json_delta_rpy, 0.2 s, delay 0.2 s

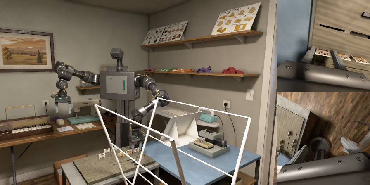R 580 -255 1146, 0 0 -100, 0 -100 0, 110. L 434 296 849, 0 1 -100, 77 -63 0, 56. Base. Camera 1836 760 1502, -94 -30 -14, -30 95 0

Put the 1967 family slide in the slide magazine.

{"left": {"grip": 0.41}}
